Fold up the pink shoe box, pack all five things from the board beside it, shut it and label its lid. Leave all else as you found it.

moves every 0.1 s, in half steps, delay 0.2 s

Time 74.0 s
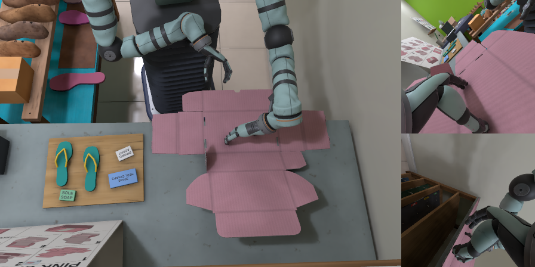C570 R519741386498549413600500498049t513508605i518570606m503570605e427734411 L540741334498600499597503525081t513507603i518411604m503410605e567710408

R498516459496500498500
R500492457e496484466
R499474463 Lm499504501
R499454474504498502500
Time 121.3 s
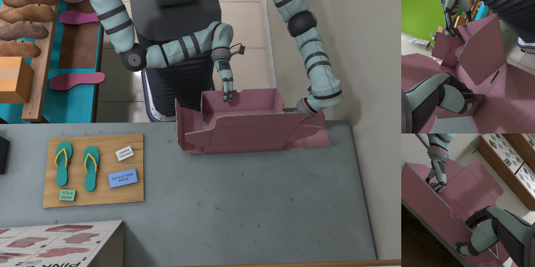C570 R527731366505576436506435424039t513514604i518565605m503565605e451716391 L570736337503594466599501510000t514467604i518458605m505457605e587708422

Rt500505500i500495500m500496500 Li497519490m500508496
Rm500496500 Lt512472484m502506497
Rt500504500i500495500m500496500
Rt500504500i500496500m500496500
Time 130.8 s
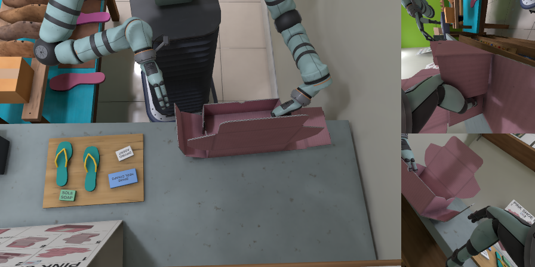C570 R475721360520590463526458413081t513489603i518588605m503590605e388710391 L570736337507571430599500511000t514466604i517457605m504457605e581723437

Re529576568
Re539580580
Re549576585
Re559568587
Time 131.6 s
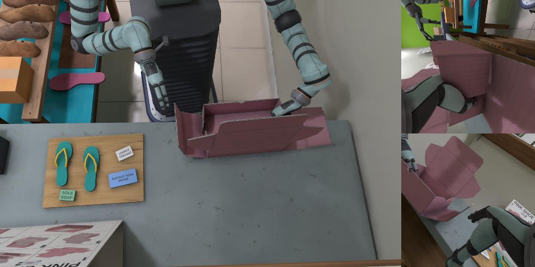C570 R476721360521591463527459413081t513489603i518588605m503590605e404734418 L570736337507571430599500511000t514466604i517457605m504457605e581723437

hold
hold
hold
R515498490500496500500
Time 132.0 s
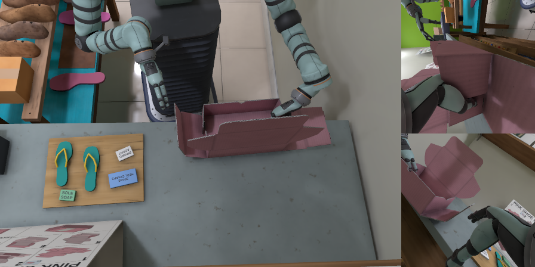C570 R475721360520591463527458413081t513489603i518588605m503590605e406736421 L570736337507571430599500511000t514467604i517457605m504457605e581723437

R528496478500492500500
R538490485
R543484500499498499500
R545482508500500497500
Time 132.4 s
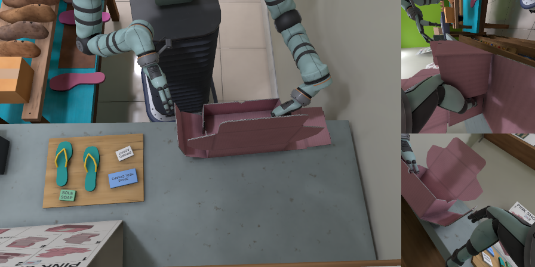C570 R481721357521591463530458414081t513489603i518588605m503590605e410735417 L570736337507571430599500511000t514467604i517457605m504457605e581723437

R543482510500502497500e542496478
R546482510499502499500i500501499e532490466
R545484508497502497500e528488465
R544490507493504495500i500502499e513486467
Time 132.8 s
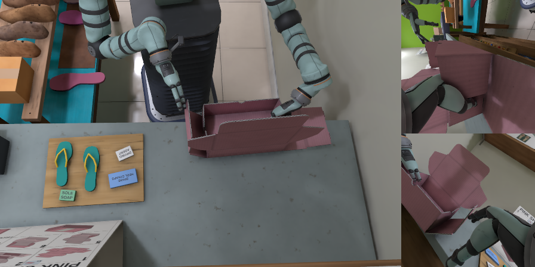C570 R491717358522590463528458414081t513489603i518588605m503590605e420735412 L570736337507571430599500511000t514467604i517457605m504457605e581723437

R544498504486504494500e508490476
R545506503482504492500e508494488
R545512503481506490500i501505498e510498494
R545516503479508489500e513498496
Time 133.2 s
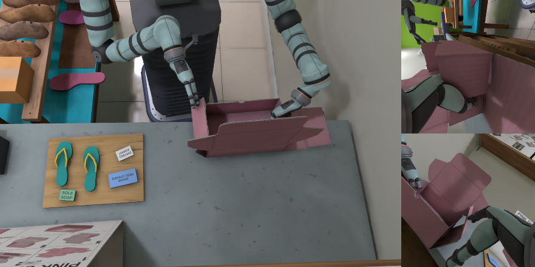C570 R501717359525585454523449417081t513489603i517586605m503590605e423733408 L570736337507571430599500511000t514467604i517457605m504457605e581723437

R541516504479508489500i501505498e513500499
R525510504485504492500i501505498
hold
hold
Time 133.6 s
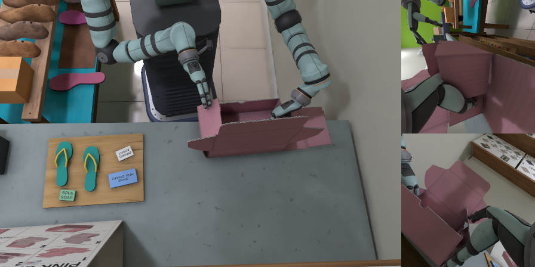C570 R509720359528576441514436424081t513489603i518589604m503590605e426733408 L570736337507571430599500511000t514467604i517457605m504457605e581723437

hold
hold
R503498492490506498500t500503501i500498501m500496501
R508498482479512497500t500508501i500491501m500491500
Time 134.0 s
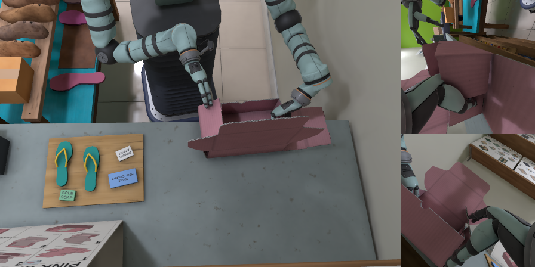C570 R509720359528576441514436425081t513489603i518590604m503590605e426733407 L570736337507571430599500511000t514467604i517457605m504457605e581723437

R511498482477512499500t500511501i500488501m500487500
R509498486477508499500t500512501i500496501m500488500
R508498491482506500500t500504500i500500501m500501500
R504500496486502502500t500503501i500498501m500503500
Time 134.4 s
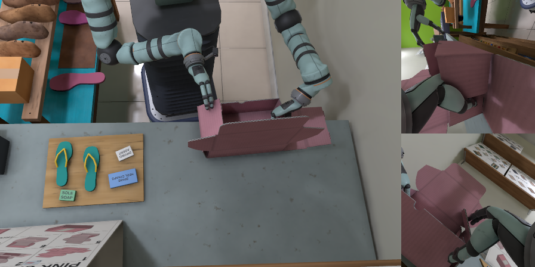C570 R511720355524566429508426433069t513498605i518580605m504579605e427732407 L570736337507571430599500511000t514467604i517457605m504457605e581723437

R504500499488500505500
R504500499491496511500t500505500i500493500m500497500e495490480
R507504496497488524500m500496500
R510510496505480536500
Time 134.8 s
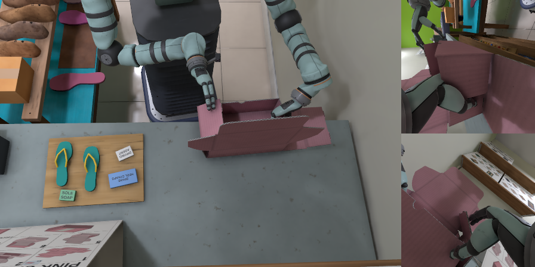C570 R512720354521559422509419442065t513502605i517580606m504580605e428731405 L570736337507571430599500511000t514467604i517457605m504457605e581723437

R510510499512478538500t500503500i500496500m500497500
R509510498516478536500t500503500i500496500m500497500e489474461
R509512495519478537500t500503500i500495500m500497500
R507510496519480534500t500503500m500497500
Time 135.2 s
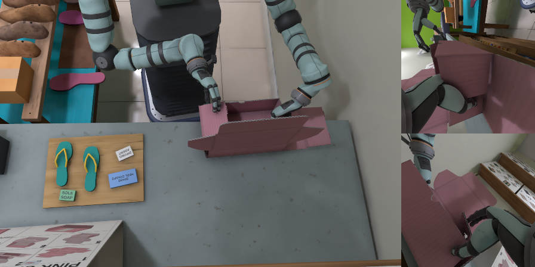C570 R515723353515568429541430442055t513508605i517575606m504575605e425726396 L570736337507571430599500511000t514467604i517457605m504457605e581723437

R504504499512488519500t500503500i500496500m500497500
R501500501505494506500t500504500i500495500m500497500
hold
Ri501494500m500497500
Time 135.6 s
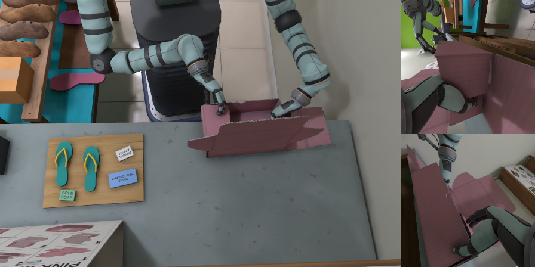C570 R516725353510576436557443441051t513509605i517573606m504572605e426723392 L570736337507571430599500511000t514467604i517457605m504457605e581723437

R499498499t500504499 Lt503474487i498518491
Rt500503500i500496500
R494498503504496507500t500501500i499500500m500501500
R490496504508490512500t500499500i499502500m500502500
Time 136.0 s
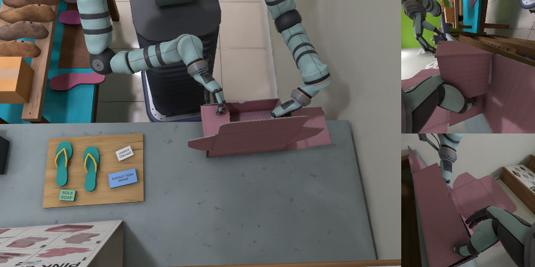C570 R516725353511577437557443441047t513511605i518571606m504569605e425723392 L570736337507571430599500511000t514467604i518457605m504457605e581723437

R489494502509488513500t500497500i500503500m500503500
R487494501509486516500t500496500i500502500m500504500 Li497517492m500507496
R486494499508482515500t500496500i500502500m500504500
R486494496508476515500t500492500i501504500m500507500e464462463
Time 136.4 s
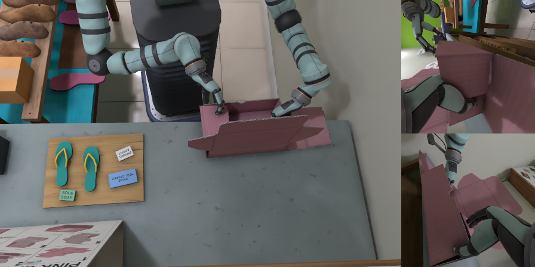C570 R514724353508581442568453443053t513509605i517576606m504572605e423720389 L570736337507571429599500511000t514467604i519457605m504457605e581723437

R485496492506464513500t500489500i501507500m500510500
R485496486505456509500t500490500i501507500m500508500
R486498481501454504500i501507499
R490500477497452500500i501505499
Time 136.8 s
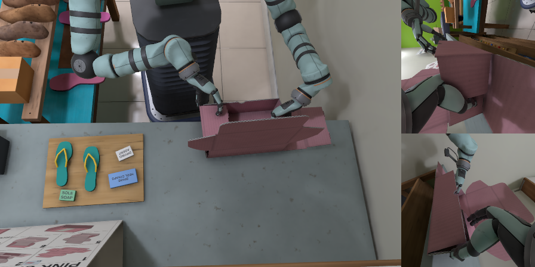C570 R511724352512584447582462457069t513500605i517583605m504581605e416713382 L570736337507571430599500511000t514467604i518457606m503457605e581723437

R493502471492450497500
R495500470491454492500
R495498480495472494500 Li497518491m501506497
R499498493i500498501
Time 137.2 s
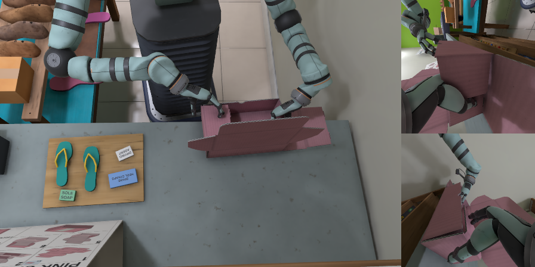C570 R510724347531582451591460491078t513496605i518590604m504583605e403699375 L570736337507571430599500511000t514467604i518457606m503457605e581723437

Ri500497501
Ri500496502
Rt500501500i500497501m500497500 Lm500507496
R501500499500500497500t500507500i500492502m500492500
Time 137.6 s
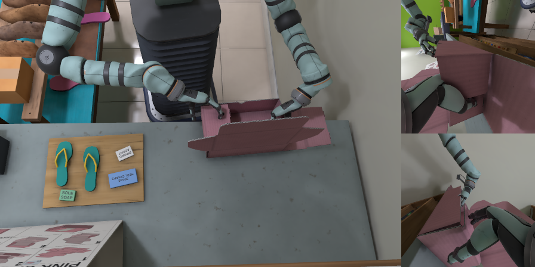C570 R510724345536581453591459499078t513496605i518590604m504583605e400693373 L570736337507571430599500511000t514467604i518457606m503457605e581723437

R504500496500500494500t500510500i500488501m500488500
R506500495499500493500t499509499m500490500
R506502495499498493500t499507499m500495500 Li497518490m501505497
R506502495499498496500t500503500i499505499m500497500
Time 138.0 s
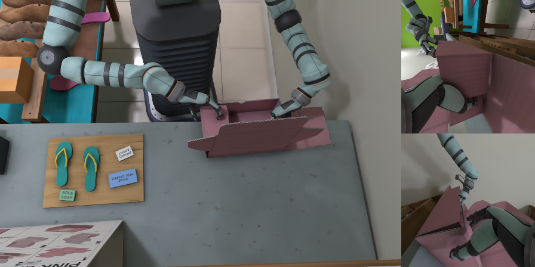C570 R511724344539579453590456499061t513504605i518580607m504574605e400694374 L570736337507571430599500511000t514467604i518457606m502457605e581723437

R506500495t500505500i499499500
R506500495501498504500t501505500i499496500
R506502492501496513500t500505500i500495501
R505504490500496524500t500506500i500496501m500496500
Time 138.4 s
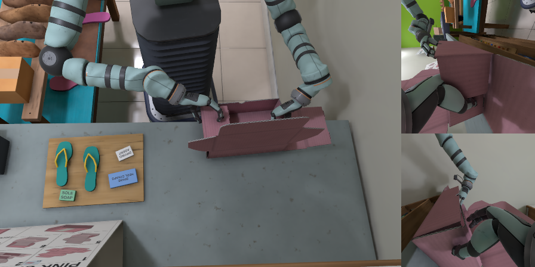C570 R512725343541578453589454500055t513508605i517579606m504571605e401696374 L570736337507571430599500511000t514467604i518457605m502457605e581723437

R503506489502496533500t500506500i500496500m500495499
R502508490505494533500
R501512489508494533500i500497500m500495500
R499516487512496532500t500504500i500498500m500497500
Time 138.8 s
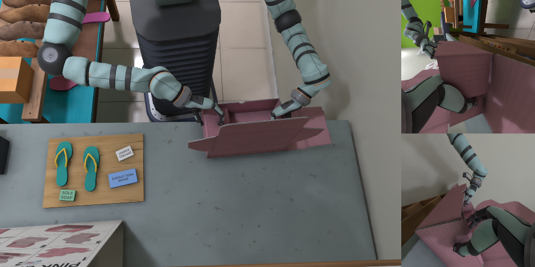C570 R513727341527585455596471503047t513512605i517575606m504569605e406684368 L570736337507571430599500511000t514467604i518457605m502457605e581723437

R496520487517498528500i500498500
R492522488517498522500
R488522489516500518500t500504499i500497500m500496500
R485520492513500512500t499493500m500504501e526478496
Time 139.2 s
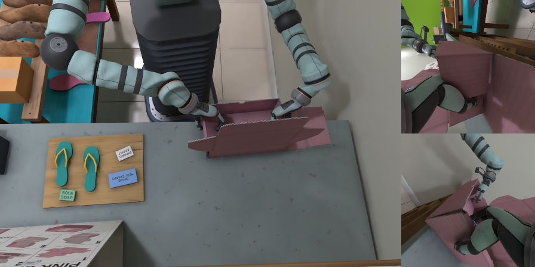C570 R512731338509593465600492505041t513516605i517572606m503566605e416669363 L570736337507571430599500511000t514467604i518457605m502457605e581723437

R483520493512500508500
R489512497m500505500
R496502501503500503500m500502500
Ri500500499
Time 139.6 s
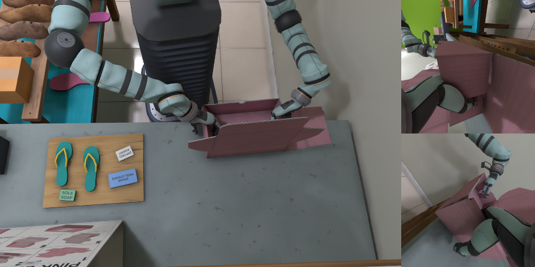C570 R509736336502596474600499505047t512511605i517570606m503570606e420663362 L570736337507571430599500511000t514467604i518457605m502457605e581723437

hold
Rm500499500
Ri501498500m500498500 Lt502475487m502506497
Rt501504500i500500501m500501500
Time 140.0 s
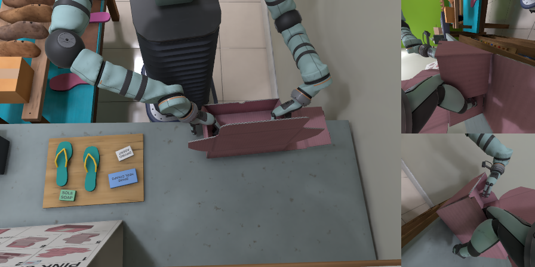C570 R509736336501597474600500505050t512509605i517571605m503572606e421663362 L570736337507571430599500511000t514467604i518457605m502457605e581723437

Rt502517500m500501500
Rt502520499 Li497519490m500508496
Rt503523497i500490500m500491500
Rt503522495i500487500m500491502
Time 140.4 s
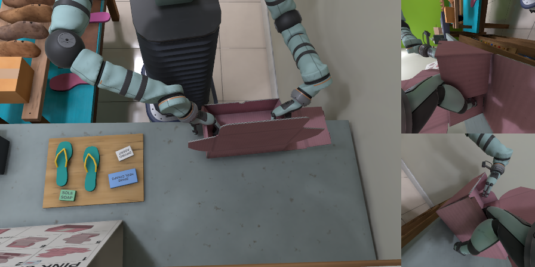C570 R509736336501597474600500505042t513518605i517572606m503572605e421663362 L570736337507570429599500511000t514467604i518457605m504457605e581723437

Rt503520494m500486497
R499498501t503520492m500486496 Lm501506496
Rt503522489m500486495
Rt502522489m500486495
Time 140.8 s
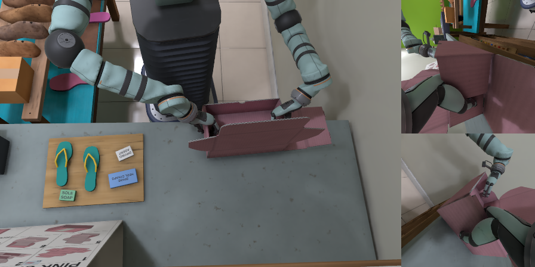C570 R508737336501597474600500505012t516537602i518562606m503562605e421663362 L570736337507571429599500511000t513467604i518457605m503457605e581723437

Rt502522488i500497499
Rt501522488i500495499m500486495
Ri500494499
hold
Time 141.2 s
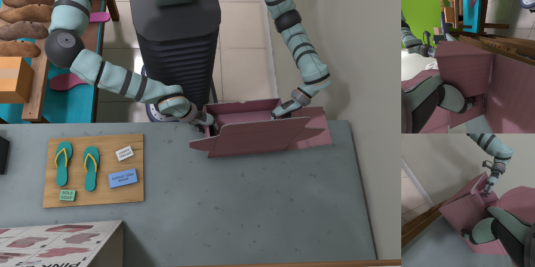C570 R508737336500597474600501505006t516541602i518560606m503560605e421663362 L570736337507570429599500511000t513467604i518457605m503457604e581723437

hold
R501504501
R503512500
R503518500
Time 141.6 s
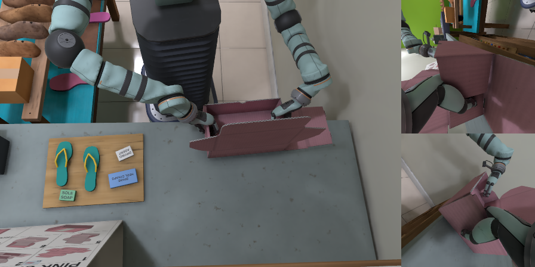C570 R508737336500597475600501505005t515541602i518559606m502559605e421663362 L570736337507570429599500511000t513467604i518457605m503457604e581723437

R503524500
R503530500
R503536500
R501534499
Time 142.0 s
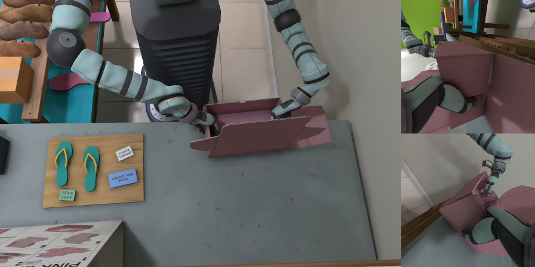C570 R509738336501597475600500504004t513540602i517557605m502557604e421664362 L570736338508570429599500511000t514466604i518457605m503457604e581723437

hold
hold
hold
Rt498493501
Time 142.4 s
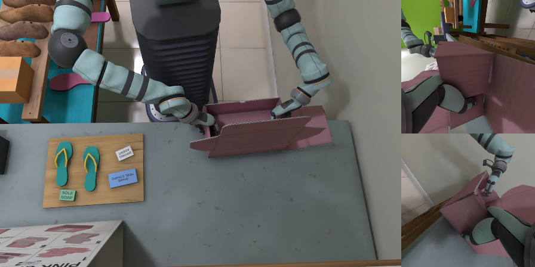C570 R509738337500597475600501504005t512539603i518556605m502556603e422665362 L570736338507570429599500511000t514466604i518457605m503457604e581723437

Rt498485502
R499528499t499486501i500498499
Rt500485500m501492496
Rt499491500i500499500m501492496
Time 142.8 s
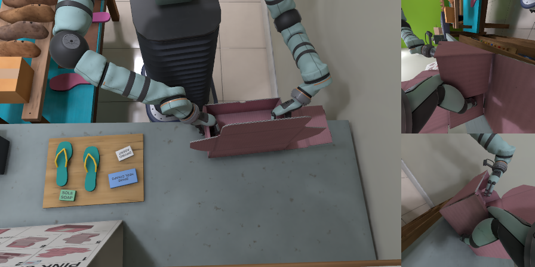C570 R510739337501597475600500504011t511530604i517555605m502552602e423666362 L570736338507570429599501511000t514466604i518457605m503457604e581723437

Rt499498500m501491495
Rt499502501 L497502497
Rt499504500m501490494
R489520497
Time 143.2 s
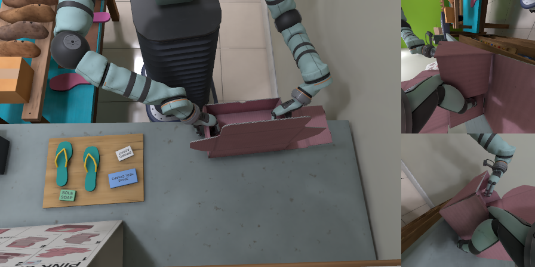C570 R510740337501597476600500504018t510521604i517553605m502550601e423666362 L570736338507570429599500511000t514466604i518457605m503457604e581723437

Rm502489494
Rt500501500
hold
Li497520489m501506497
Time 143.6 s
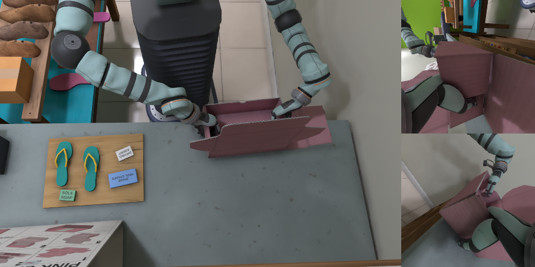C570 R510740337501597476600500505015t509524604i517553605m503549601e423666362 L570736338507570429599501511000t514466604i518457605m503457604e581723437

R489522497m500490494
R492524497
R493524498
R495524497
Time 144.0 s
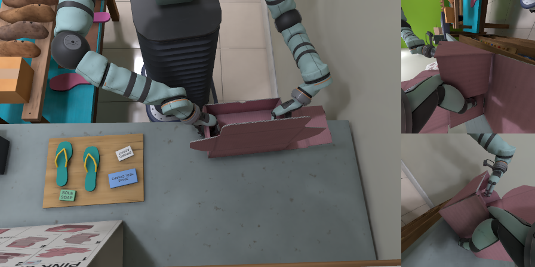C570 R511740337501597475600500505014t509524604i517553605m503548600e423666362 L570736338507570429599501511000t514466604i518457605m504457604e581723437

Rm501491494
Rm501491494
hold
Rm502491493
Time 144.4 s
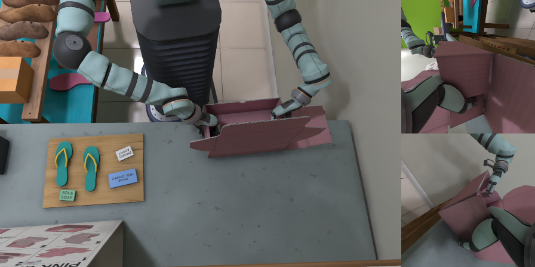C570 R511740337501597476600500505013t509524604i517553604m502546599e424667362 L570736338507570429599501511000t514466604i518457605m504457604e581723437

R488520495
R485512495
R483504496
R482496495
R485490495i500499500
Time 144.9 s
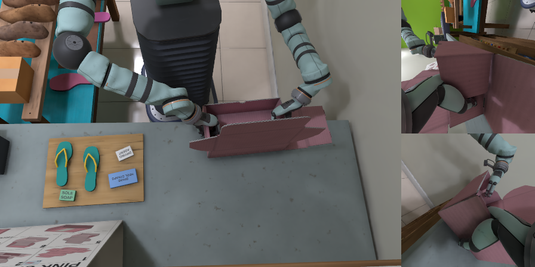C570 R511740337501597476600500505013t509524604i517552604m503546598e423667362 L570736338507570429599501511000t514466604i518457605m504457605e581723437

R492488500
Rt501500501m501492494
hold
Rt502501501m501491493
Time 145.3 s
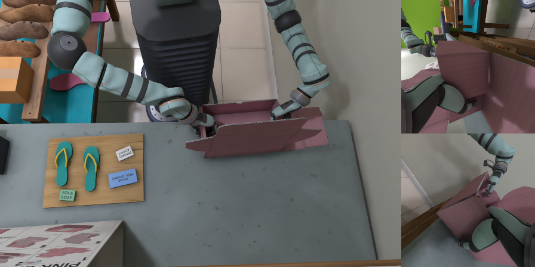C570 R509739336501597475600500505012t509523604i517552605m503544597e421665362 L570736337508571430599500511000t513467604i518458605m504456605e581723437

hold
Rt503517497i500493500m500491495
Rt505525492i500486494m501490491
Ri500486494
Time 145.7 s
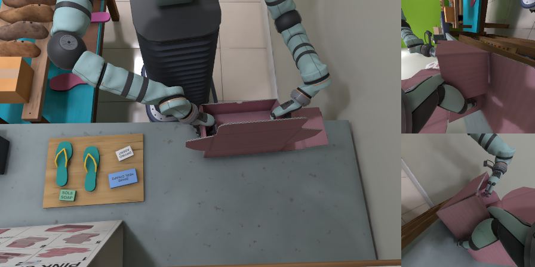C570 R509739336501597474600500505011t511524606i517551605m504543596e421665362 L570736337508570429599500511000t513467604i518458605m504456605e581723437

Ri499490495m500489490 Lt504474487i497519490m500508496
Rt504521493i499487492m501488490
hold
hold
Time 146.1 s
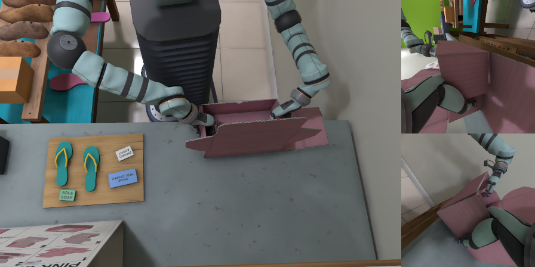C570 R509739336501597474600501505005t511526605i517542602m504544596e421665362 L570736337508570429599500511000t513467604i518458605m504456605e581723437

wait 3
R497504500
R497512500
R499514501
R499514501
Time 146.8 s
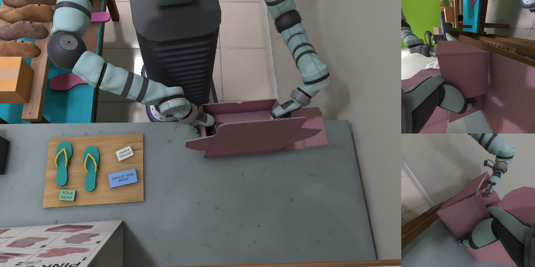C570 R509739336501597474600501505005t511525606i516541601m504544596e421665362 L570736337508570429599500511000t513467604i518458605m504456605e581723437

R499516501
hold
Lt505474486
hold
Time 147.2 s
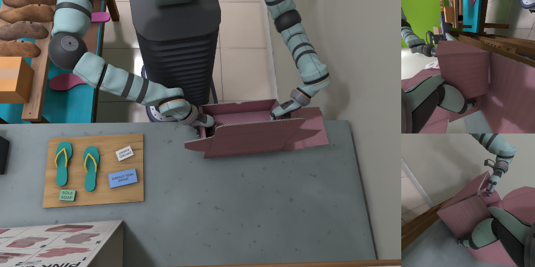C570 R509740336501597475600500505005t511525606i516541600m504543595e422667362 L570736337508571430599500511000t513467604i518458605m504456605e581723437

Rt501505498
Rt500490498
Rt501492498
Rt501491498
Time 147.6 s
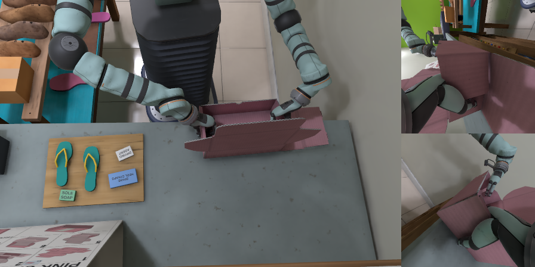C570 R509740336502597475600500505006t510522605i516539600m504542594e422667362 L570736337508571430599500511000t513467604i518458605m504456605e581723437

R493512501t501493499
Rt501491500
Rt501492501
hold
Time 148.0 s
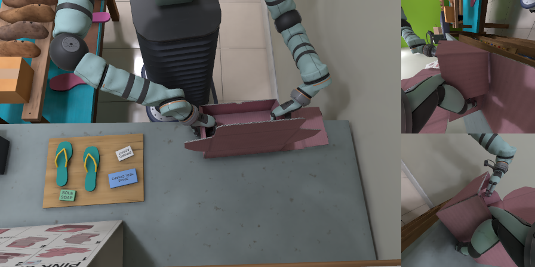C570 R510741336502597475600499505013t511513603i517538599m504540593e422667362 L570736337508571430599500511000t513467604i518458605m504456605e581723437

hold
hold
R491506502t500505501i500496498m500496497
R491500502t500501500i500499500m500499500
R493494498t500499499i500501500m500501500
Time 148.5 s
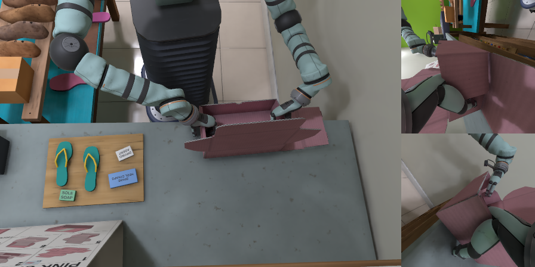C570 R510741336502597475600499505020t512506604i517538599m504540593e422667362 L570736337508571430599500511000t513467604i518458605m504456605e581723437

R495488497t500496499i500501499m499502500 Lt506473486
R496474498t500496500i500501500m500502500
R497456500t500496500i500503500m500503501
R497428500t500496500i500520504m500517506
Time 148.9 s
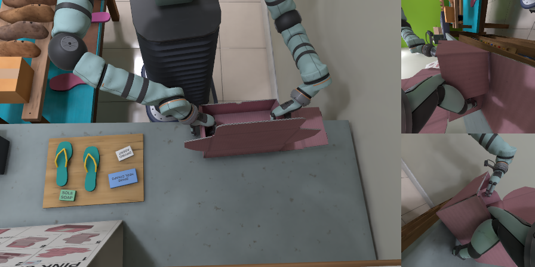C570 R509739336501597475600500505024t512506604i516541600m504543594e421665362 L570736337508571430599500511000t513467604i518458605m504456605e581723437

R503406500t500496500i501531504m499528509e493440501
R514416501506506500500t501500500i502528503m500524507e511450501
R528442499513514499500t501503500i501514501m500514504e530468500
R544466495519522497500t500505500i501503500
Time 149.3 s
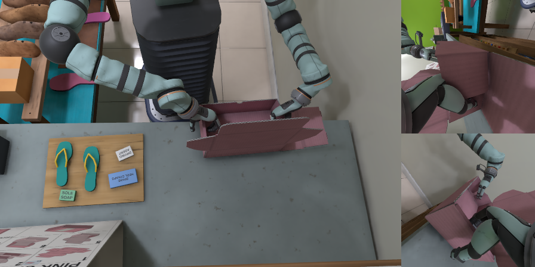C570 R509725336501597474600500504044t512502604i516559604m504558601e420657362 L570736337507570429599500511000t514467604i518458605m504457605e581723437

R554482495521526497500m500501501
R558486493521526497500
R553488493520524498500
R531492496511516498500
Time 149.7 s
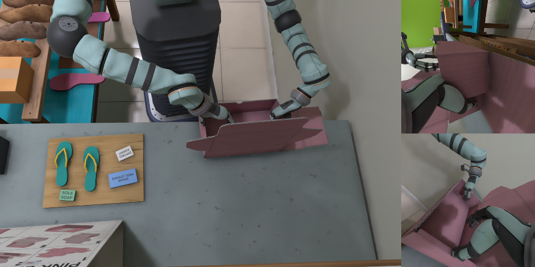C570 R520717335499599489599500487054t512506604i518572605m504572605e432652362 L570736337507570429599500511000t514467604i518458605m504457605e581723437

hold
hold
R497498503500500500500
hold
